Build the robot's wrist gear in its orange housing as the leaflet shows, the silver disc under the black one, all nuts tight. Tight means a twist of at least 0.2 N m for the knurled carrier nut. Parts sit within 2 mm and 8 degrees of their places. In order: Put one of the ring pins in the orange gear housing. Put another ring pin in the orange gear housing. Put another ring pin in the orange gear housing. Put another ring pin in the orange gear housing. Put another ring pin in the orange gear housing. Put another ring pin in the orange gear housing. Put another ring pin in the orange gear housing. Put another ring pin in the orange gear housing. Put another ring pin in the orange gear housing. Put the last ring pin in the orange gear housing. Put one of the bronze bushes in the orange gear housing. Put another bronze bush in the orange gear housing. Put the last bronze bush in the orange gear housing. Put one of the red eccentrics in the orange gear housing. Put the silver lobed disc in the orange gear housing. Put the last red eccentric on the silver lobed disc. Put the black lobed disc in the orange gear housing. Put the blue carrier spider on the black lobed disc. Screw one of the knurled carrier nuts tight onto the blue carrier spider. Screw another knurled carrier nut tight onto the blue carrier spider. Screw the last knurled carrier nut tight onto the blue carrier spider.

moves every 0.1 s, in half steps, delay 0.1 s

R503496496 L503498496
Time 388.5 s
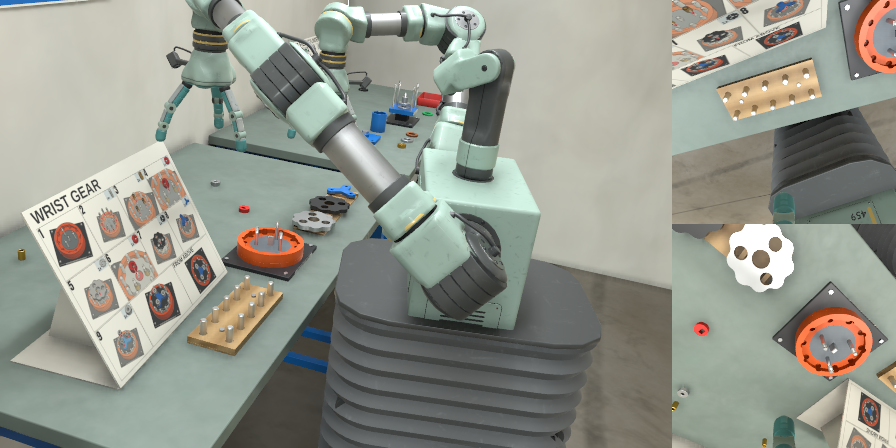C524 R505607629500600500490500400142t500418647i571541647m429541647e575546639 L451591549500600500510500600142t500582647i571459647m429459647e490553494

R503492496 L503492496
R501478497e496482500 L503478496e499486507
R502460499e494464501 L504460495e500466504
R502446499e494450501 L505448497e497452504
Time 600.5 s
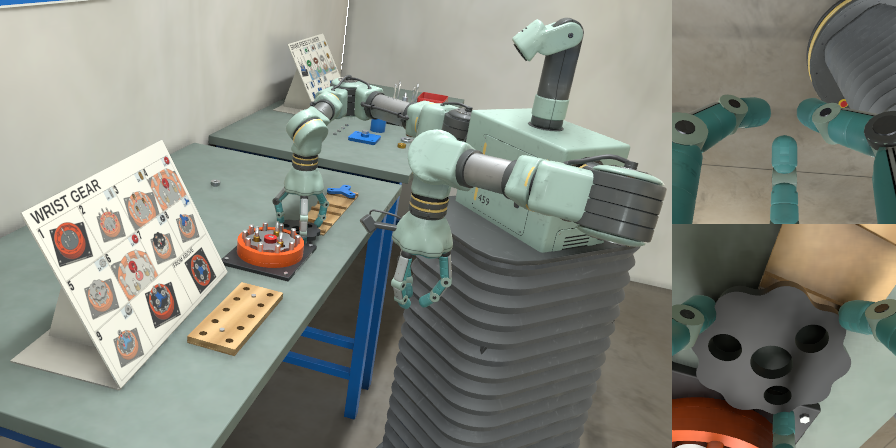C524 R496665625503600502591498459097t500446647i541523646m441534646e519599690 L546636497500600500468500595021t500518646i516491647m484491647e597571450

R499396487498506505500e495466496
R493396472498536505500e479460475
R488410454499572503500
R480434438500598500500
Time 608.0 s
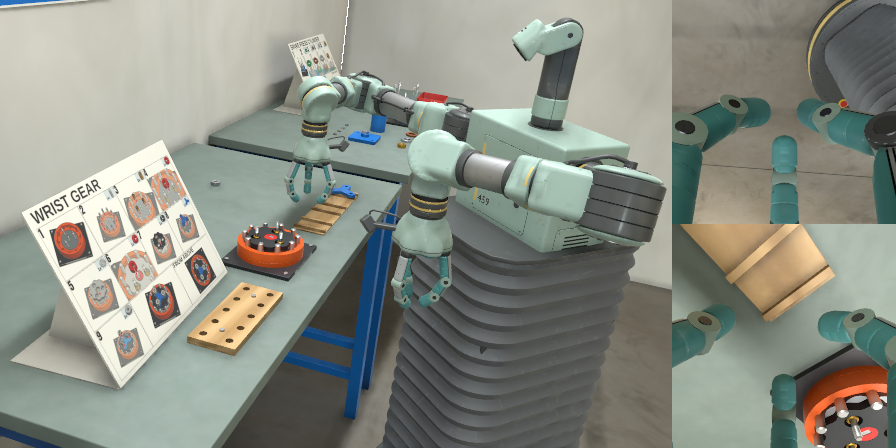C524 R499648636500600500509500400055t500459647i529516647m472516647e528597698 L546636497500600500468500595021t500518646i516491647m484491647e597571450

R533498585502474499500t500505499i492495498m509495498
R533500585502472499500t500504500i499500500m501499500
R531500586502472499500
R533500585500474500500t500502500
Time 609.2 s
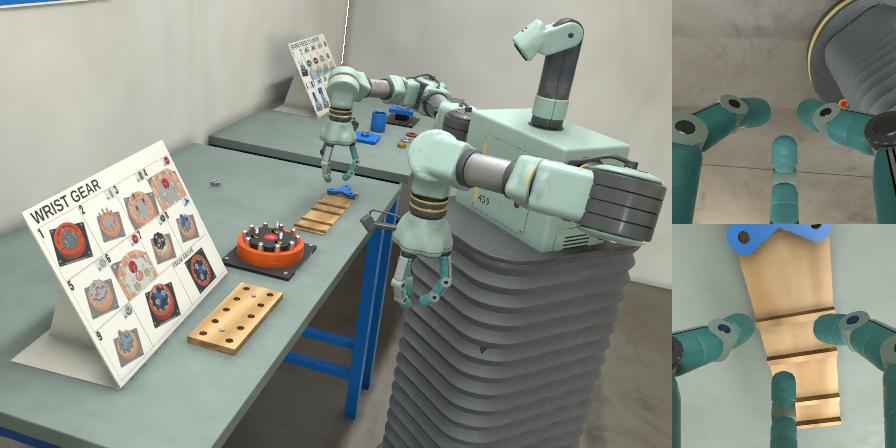C524 R515649681500600500554500416044t500470647i526515647m474515647e573598716 L546636497500600500468500595021t500518646i516491647m484491647e597571450

R532508583500474500500e563494502
R529518573500478500500
R523528558501484502500
R515524535
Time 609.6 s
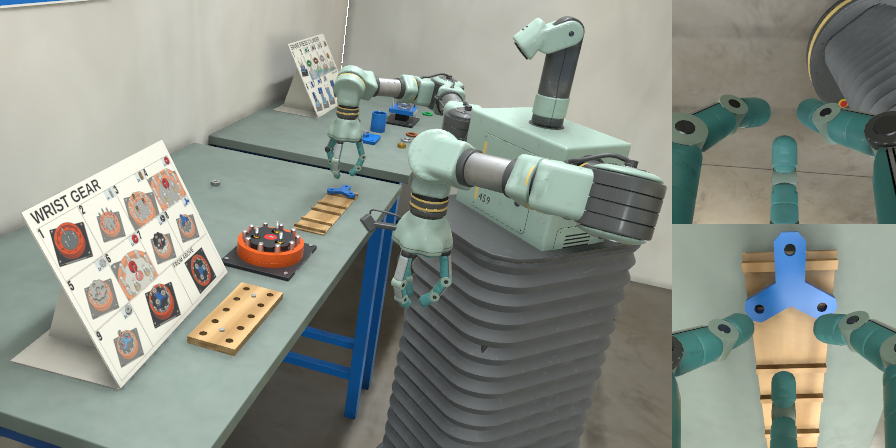C524 R520651695500600499566499425044t500470647i526515647m474515647e586597716 L546636497500600500468500595021t500518646i516491647m484491647e597571450

hold
hold
hold
R505520493
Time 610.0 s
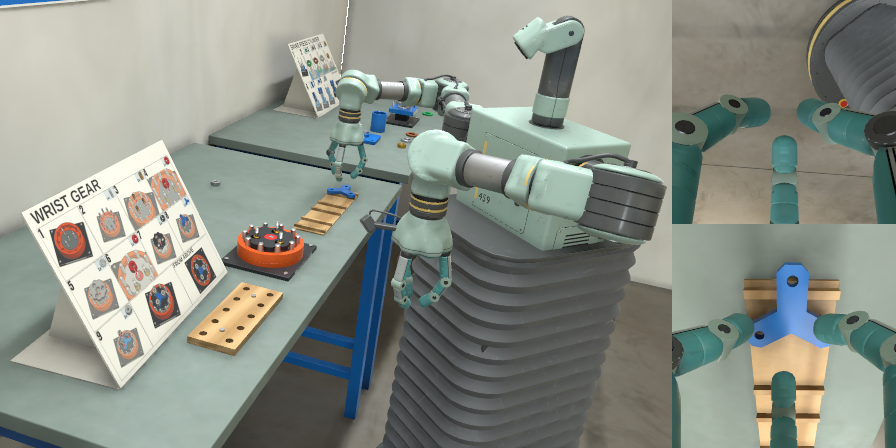C524 R521654698500600500568500427044t500470647i526515647m474515647e589597716 L546636497500600500468500595021t500518646i516491647m484491647e597571449

R507542487
R508552486
R506544490500502500500
R502530492
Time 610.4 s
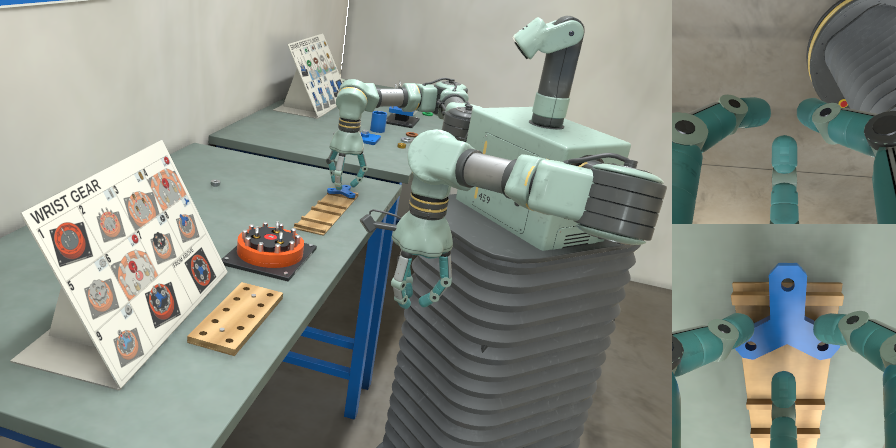C524 R521661696500600500568500426044t500470647i526515647m474515647e589599716 L546636497500600500468500595021t500518646i516491647m484491647e597571449

R501518490
R500510491
R500508491
hold
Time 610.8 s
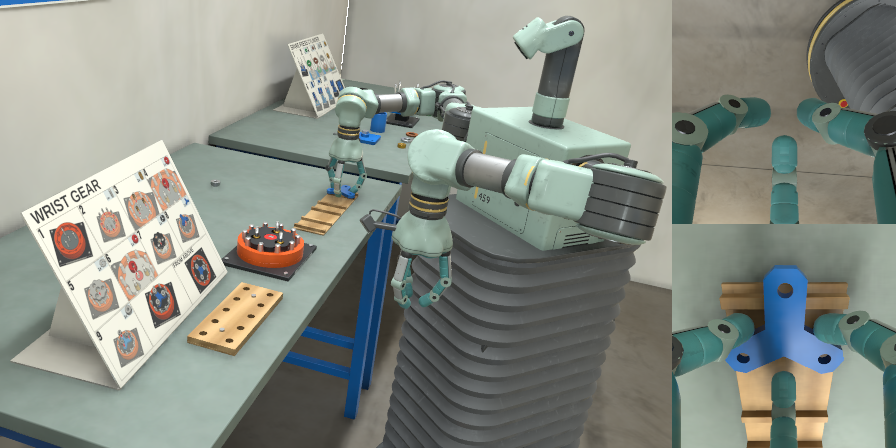C524 R521665695500600500567500426044t500470647i526515647m474515647e588601716 L546636497500600500468500595021t500518646i516491647m484491647e597571449

hold
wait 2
Rt500505500i496497500m505498500
hold
Rt500506500i495497500m505497500
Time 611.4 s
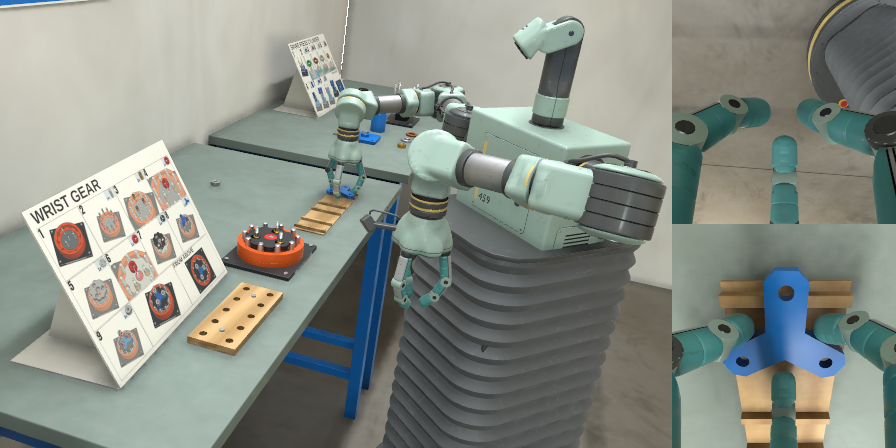C524 R521666694500600500567500426043t500471647i525515647m475514647e588602716 L546636497500600500468500595021t500518646i516491647m484491647e597571449

Rt500506500i495497500m505497500
Rt500506500i495497500m505497500
Rt500506500i495497500m505497500
Rt500502499i498499499m502499499
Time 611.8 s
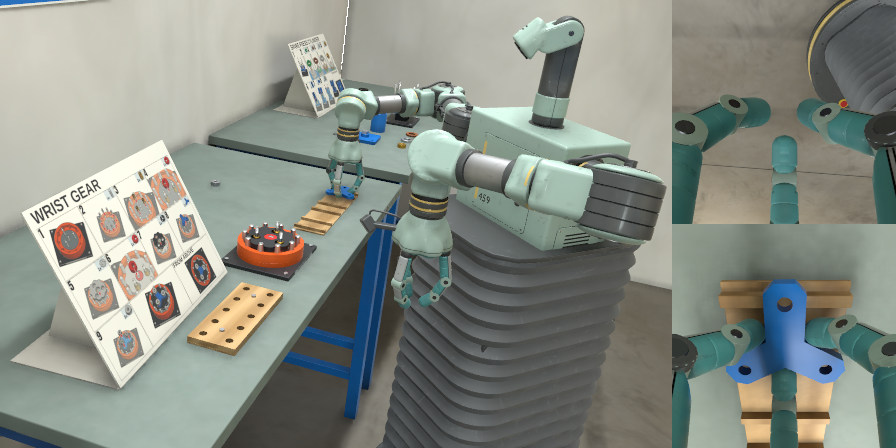C524 R521666695500600500567500426029t500478647i520511647m481511647e588602716 L546636497500600500468500595021t500518646i516491647m484491647e597571449

Rt500506497i492495496m508495496
Rt500511494i486492492m514492492
Rt500514494i483490491m517490491
Rt500511495i486492493m514492493
Rt500508496i489494495m511493494
hold
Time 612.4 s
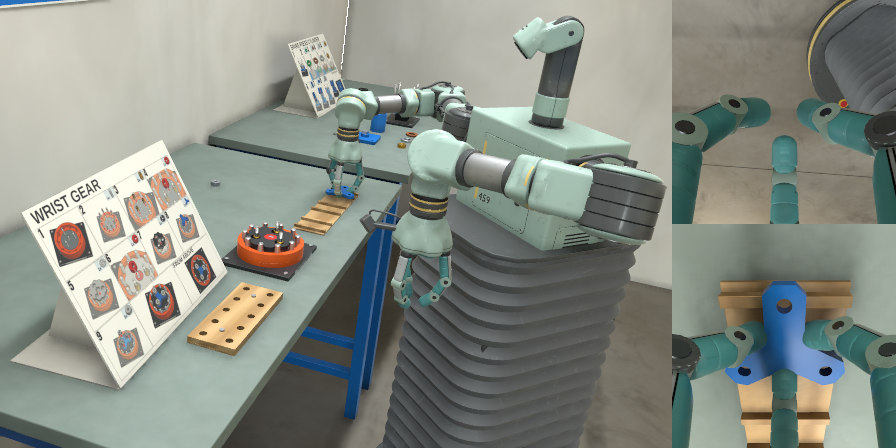C524 R521666695500600500567500426025t500480646i518510646m483510646e588602716 L546636497500600500468500595021t500518646i516491647m484491647e597571449

hold
R500474491m511493495e491500500
R496452480
R484440454
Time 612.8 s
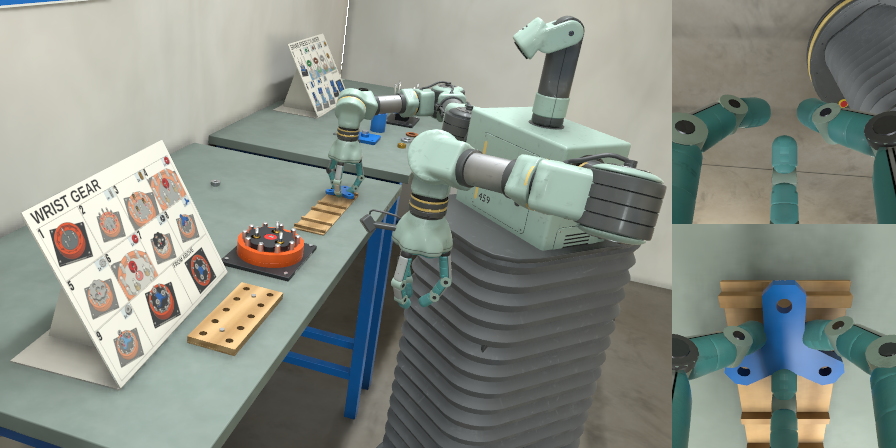C524 R521665694500600500567500426025t500479646i518510646m482510646e588602716 L546636497500600500468500595021t500518646i516491647m484491647e597571449

R473442426
R462456398
R457468380t500510496i488493494m513492493e385502490
R452478371t500512495i486492493m514491492e369506481
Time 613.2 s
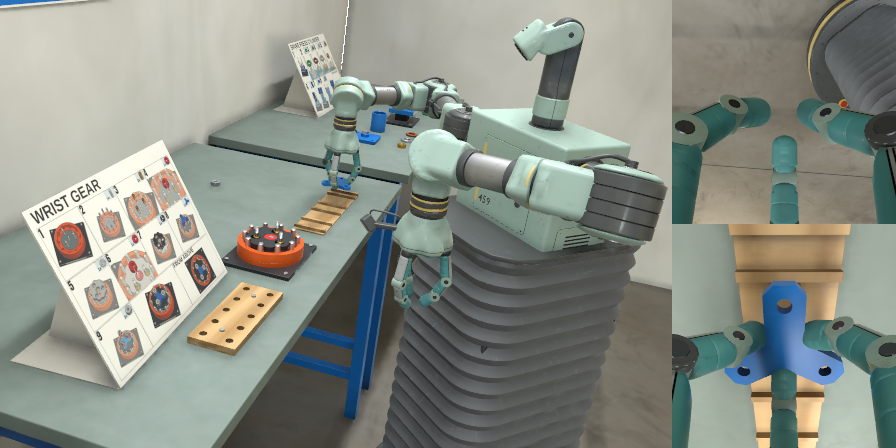C524 R517656684500600500567500426026t500479646i518510646m482510646e579599716 L546636497500600500468500595021t500518646i516491647m484491647e597571450

R451482370t500509497i490494495m511493495e357506469
R451484370
R453484370
R453482370
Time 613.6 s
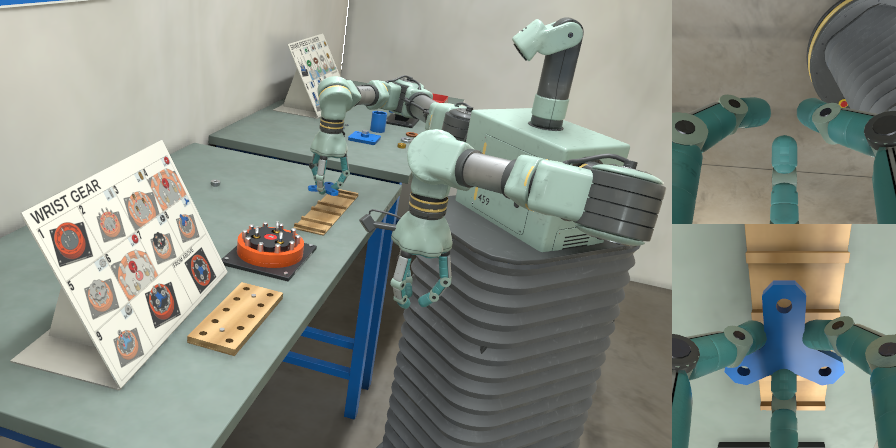C524 R508653661500600501567500426025t500479646i518510646m482510646e556600712 L545636497500600500468500595021t500518646i516491647m484491647e597571450

R451482370
R451484370
R451484370
R452484371
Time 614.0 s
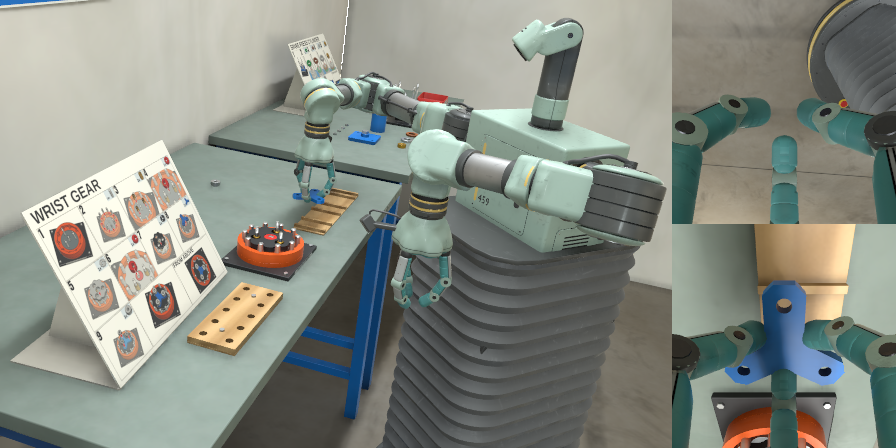C524 R499650639500600501567500426026t500479646i518510646m482510646e532598700 L546636497500600500468500595021t500518646i516491647m484491647e597571450

R452482371e392480391
R452484369e399480384
R453484370e410486383
R455488377e423494385
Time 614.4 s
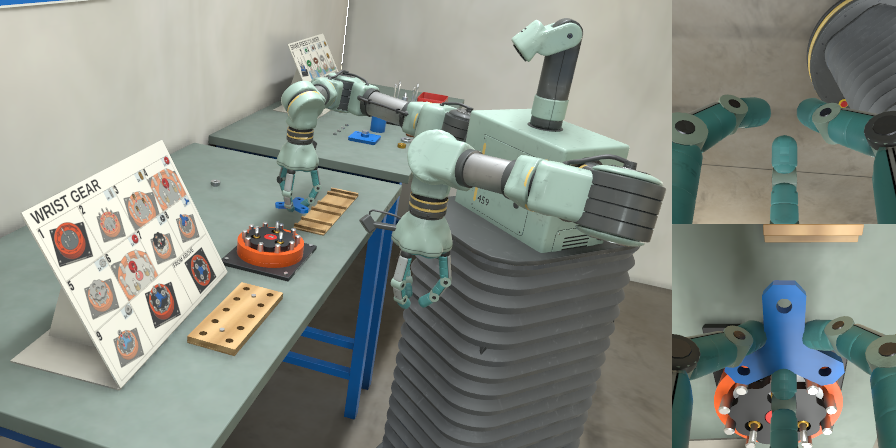C524 R490648616500600500567500426025t500479646i518510646m482510646e512595683 L545636497500600500468500595021t500518646i516491647m484491647e597571450

R459494388t500510496i489493495m512492494e436496389
R468506413t500511495i487492494m514491493
R479512436t500510496i489493495m512492494
R491512466t500509496i490494495m511493494
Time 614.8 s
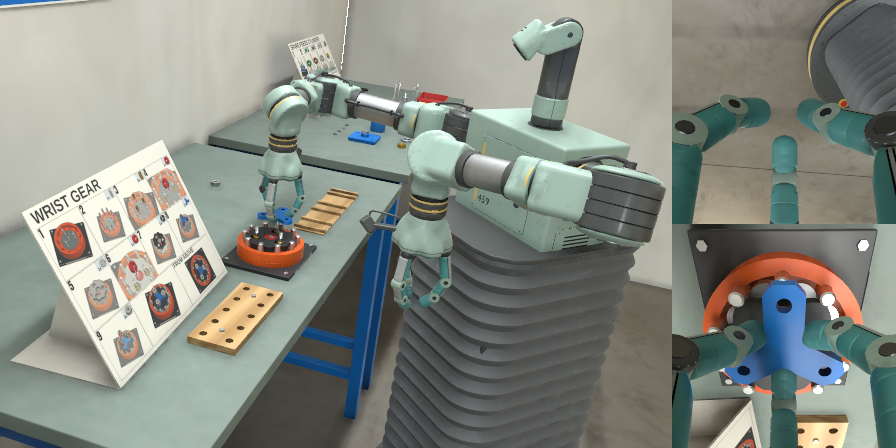C524 R482648596500600501567500426025t500479646i518510646m482510646e501594664 L546636497500600500468500595021t500518646i516491647m484491647e597571450

hold
hold
hold
hold
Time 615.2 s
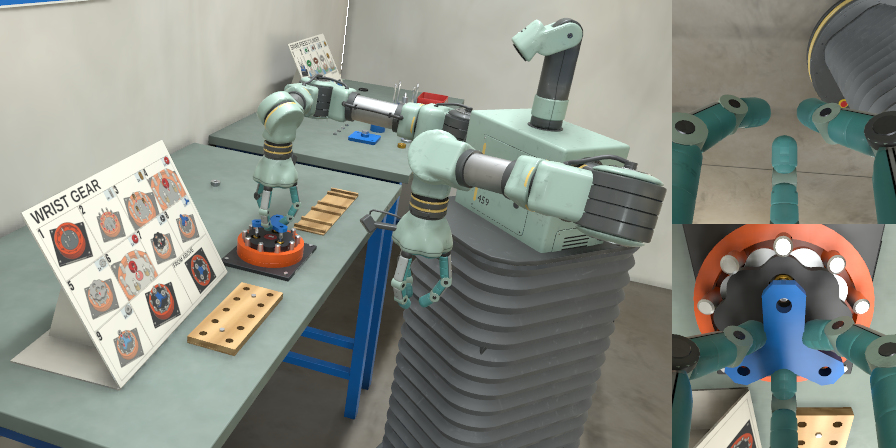C524 R481649592500600500567500426025t500479646i518510646m482510646e499595660 L546636497500600500468500595021t500518646i516491647m484491647e597571450

hold
hold
R502498499
R502504499
R502508499
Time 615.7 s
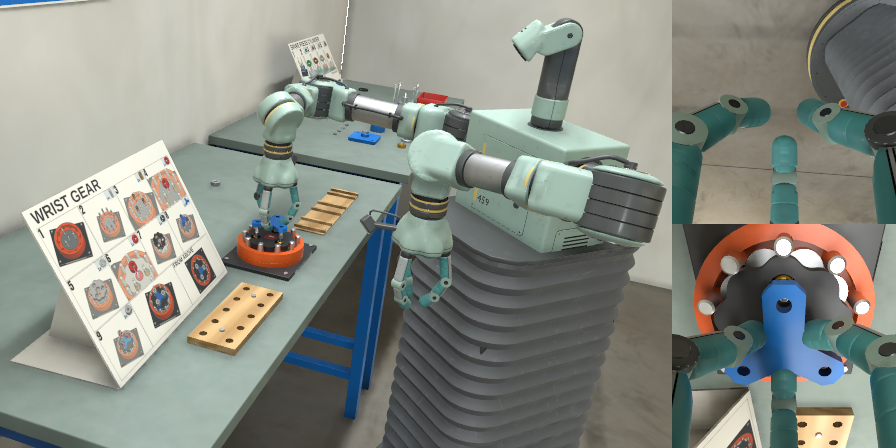C524 R481650592500600500567500426025t500479646i518510646m482510646e499595660 L546636497500600500468500595021t500518646i516491647m484491647e597571450

R503510501
R503510501
R503510501
R502510499
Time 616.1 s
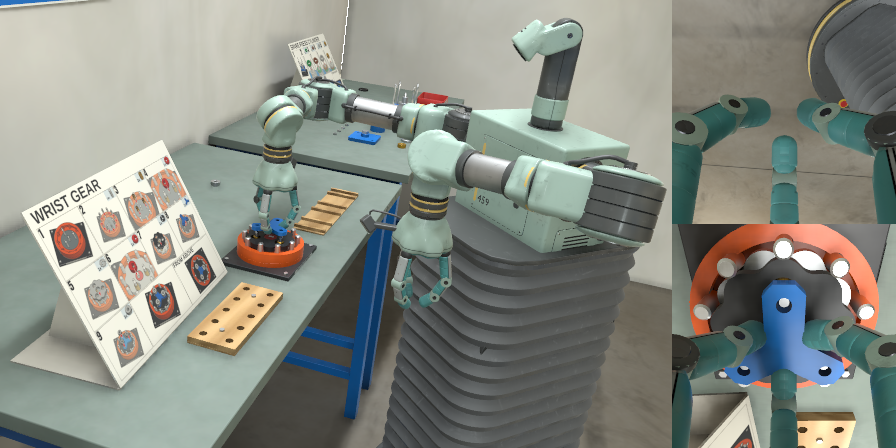C524 R481652592500600500567500426025t500479646i518510646m482510646e499596660 L546636497500600500468500595021t500518646i516491647m484491647e597571450

R502510499
R503512501
R503512501
R503508501
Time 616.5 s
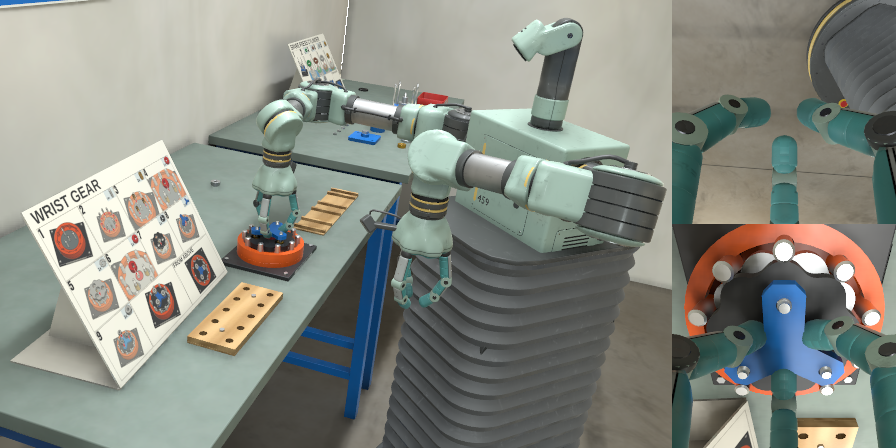C524 R481654592500600500567500426025t500479646i518510646m482510646e499597660 L546636497500600500468500595021t500518646i516491647m484491647e597571450

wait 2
Rt500507497i492495496m508494496
Rt500503499i497498499m503498499
Rt500499500i501500500m499500500
Rt500498500i502501500m498501500
R502500499t500497500i503502500m497502500
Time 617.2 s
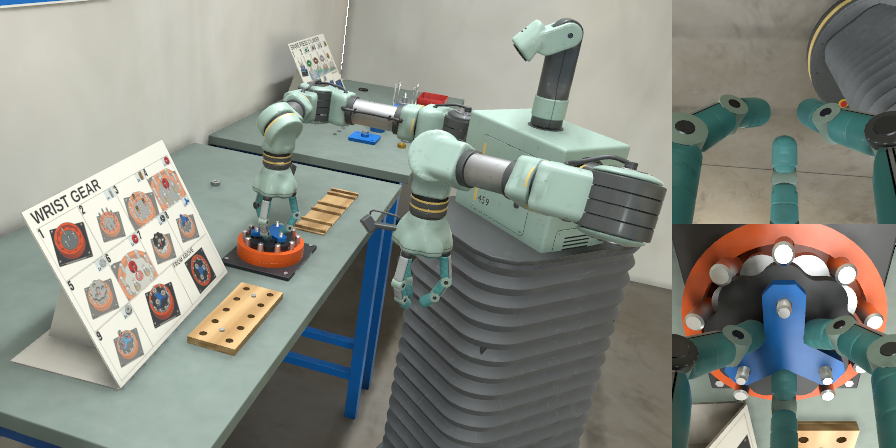C524 R481655592500600500567500426028t500478646i519511646m481511646e499598660 L546636497500600500468500595021t500518646i516491647m484491647e597571450

Rt500496500i503502500m497502500
Ri503502500
Rt500497500i503502500m497502500
R503496501t500497500
R503482501
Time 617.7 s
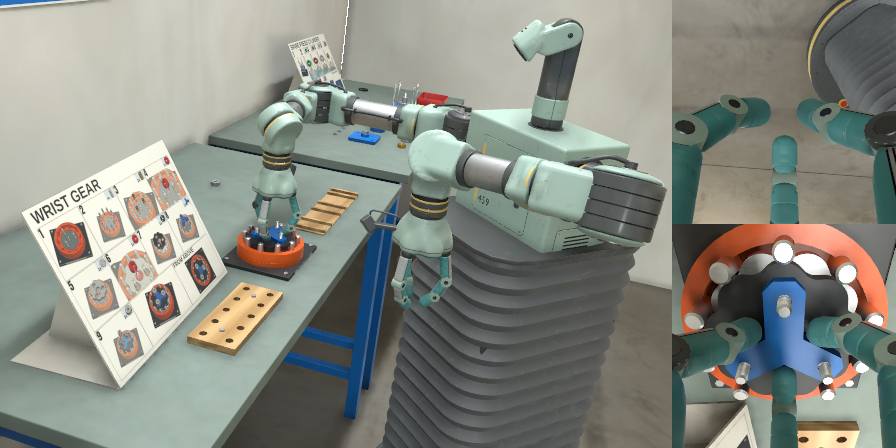C524 R481655592500600500567500426034t500475646i522513646m479512646e499598660 L546636497500600500468500595021t500518646i516491647m484491647e597571450

R503464501
R503446501
R503440501t500501500
R503454501i500500501
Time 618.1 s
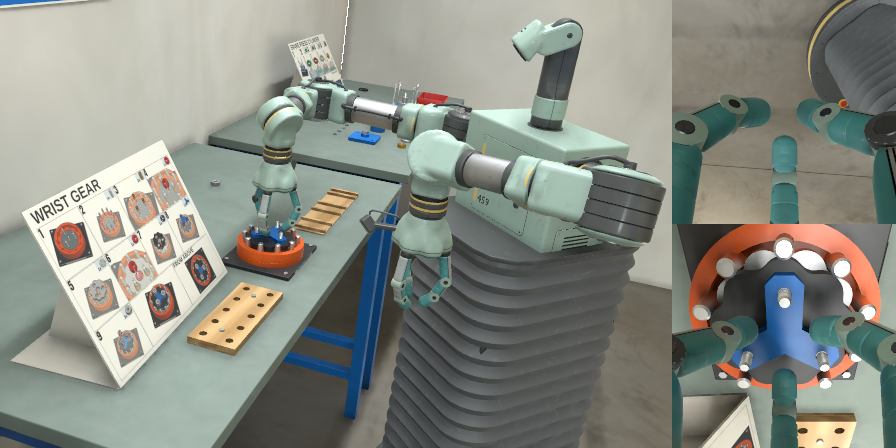C524 R481651592500600500567500426038t500472646i524513646m477514646e499596660 L546636497500600500468500595021t500518646i516491647m484491647e597571450

hold
Rt500500501
hold
hold
R502486499
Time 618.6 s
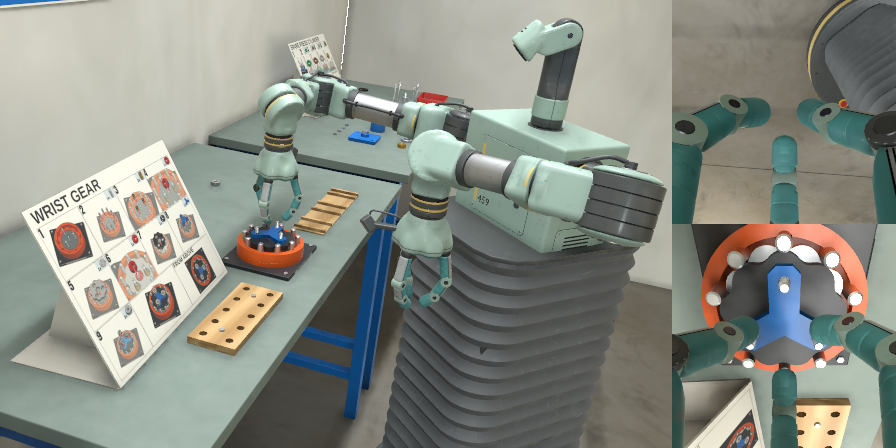C524 R481645592500600500567500426038t500473647i524514647m477514646e499593660 L546636497500600500468500595021t500518646i516491647m484491647e597571450

R504476498
hold
R503490501
hold
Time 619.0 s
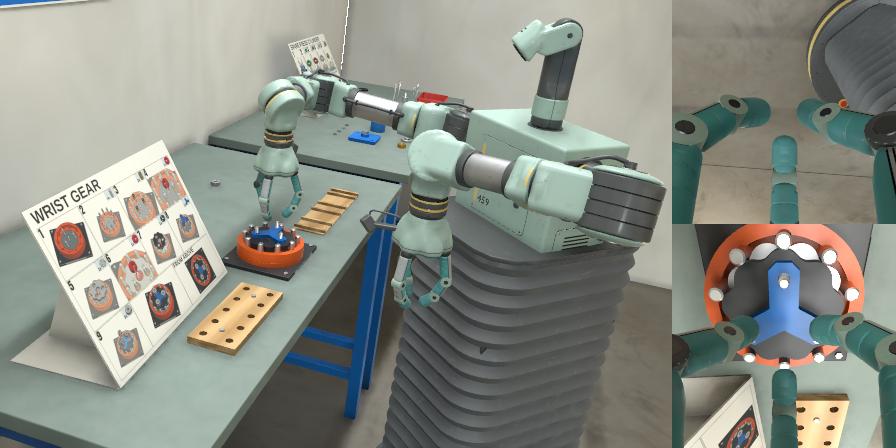C524 R481643592500600500567500426038t500473647i524513647m477514646e499591660 L546636497500600500468500595021t500518646i516491647m484491647e597571450

hold
hold
hold
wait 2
B499498503
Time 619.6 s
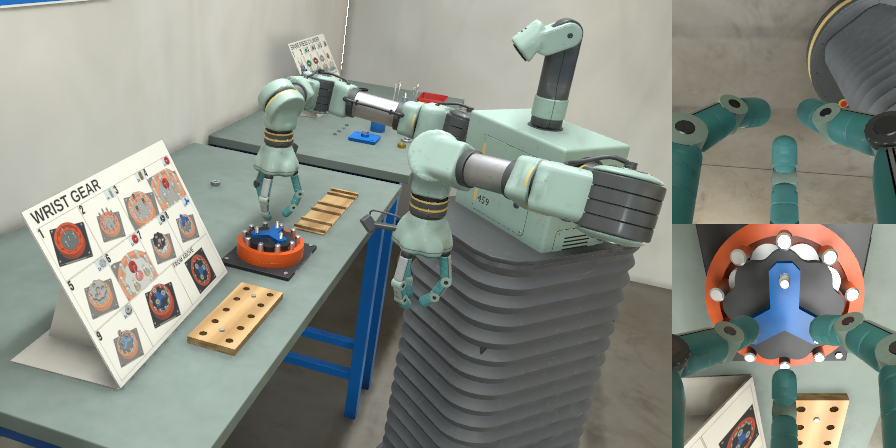C524 R481643592500600500567500426038t500473647i524513647m477514646e499591660 L546636497500600500468500595021t500518646i516491647m484491647e597571450

R503498501 B495490512
B489479526
B482468540
B477458551
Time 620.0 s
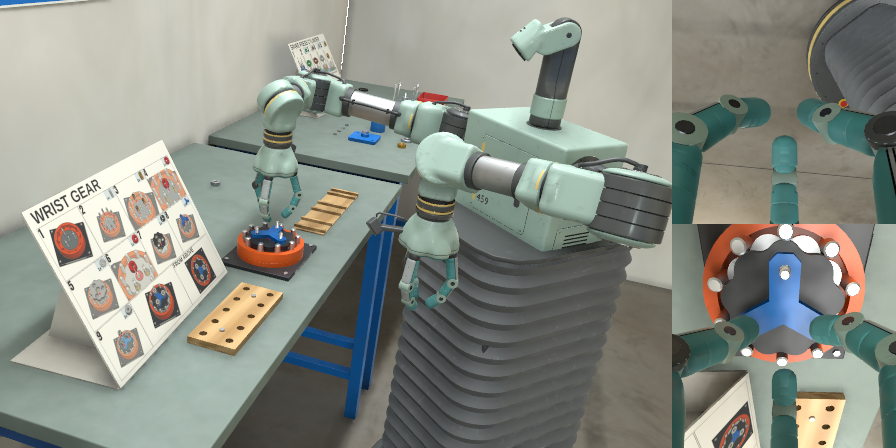C524 R480643590500600501571501429038t500473647i524514647m477514646e496591660 L550637499500600501464499593021t500518646i516491647m484491647e601571453

B474449560
B472443568
B470439573
B470438575
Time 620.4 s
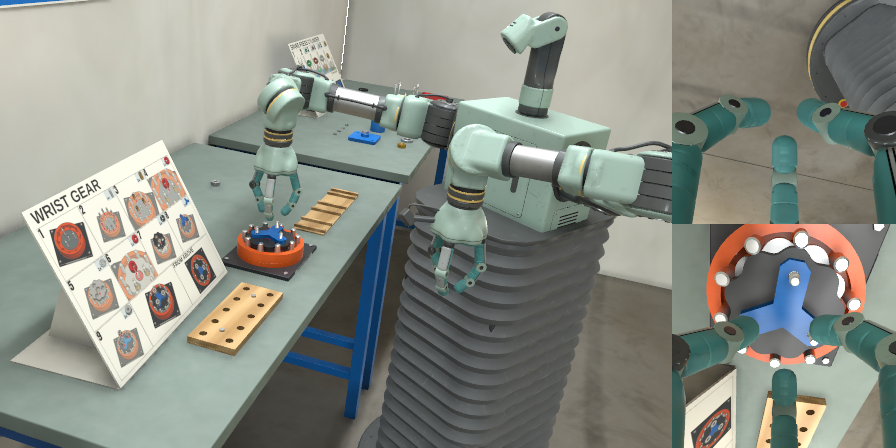C524 R480643591500600500582500443038t500473647i524513647m477514646e485591662 L564636513500600500448500586021t500518646i516491647m484491647e622571474

B471439574
B472443569
B474449562
B478457552
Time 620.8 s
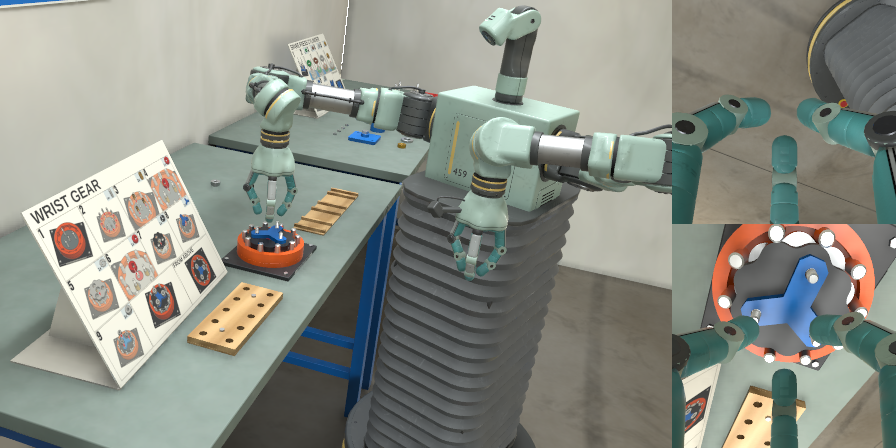C524 R479643590500600500592500460038t500473647i524513647m477514646e469591659 L577636531500600500432500573021t500518646i516491647m484491647e642571504

B483466541
B488477528
B494489514
hold
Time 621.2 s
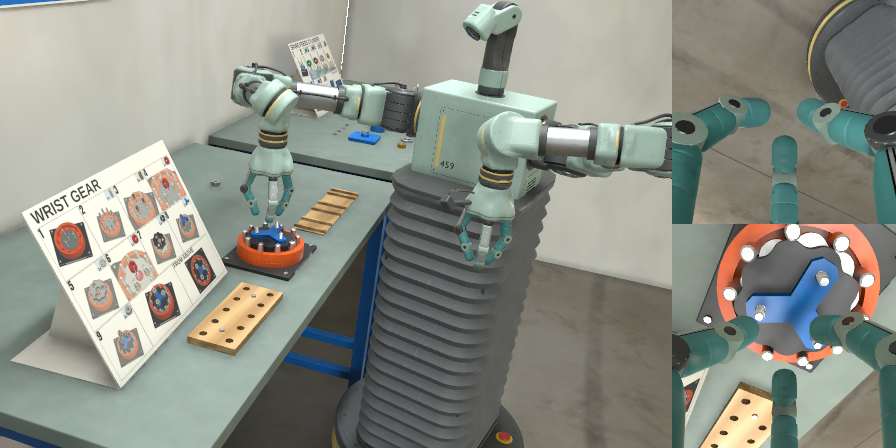C524 R478643590500600500595500470038t500473647i524513647m477514646e460591656 L582636541500600500425500566021t500518646i516491647m484491647e651571524

hold
hold
hold
hold
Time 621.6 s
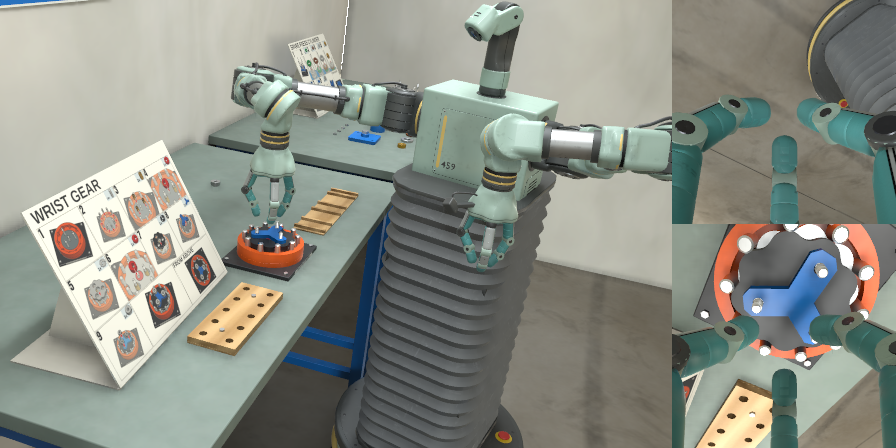C524 R479643588500600500596500470038t500473647i524514647m477514646e460591656 L583636540500600500425500566021t500518646i516491647m484491647e651571525

hold
hold
hold
R492500527500478500500
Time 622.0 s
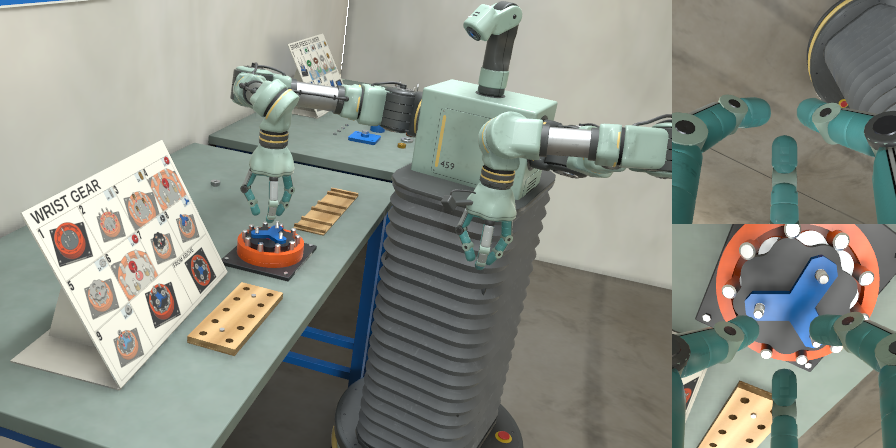C524 R478643589500600500595500470038t500473647i524513647m477514646e460591657 L582636541500600500425500566021t500518646i516491647m484491647e651571525

R477502558500454500500
R462504592500428500500
R455506609500414500500
R452506620500404500500
